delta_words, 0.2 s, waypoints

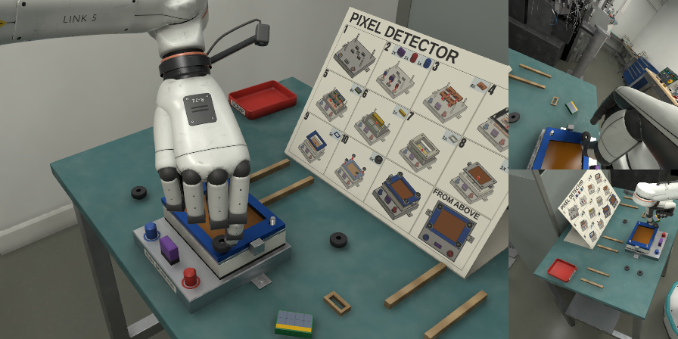R -47 484 552, 1 100 0, 27 0 -96, 23, tips 21 36 177, 21 98 178, 9 61 105, -14 57 94, -30 55 84. Base. Camera 611, -1 59 81, 100 2 0

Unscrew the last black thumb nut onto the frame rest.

R left 6 down 9 near 2 tipleft 1 close 1t500500500i500500500m499500500r500500500l500500500 B500500500
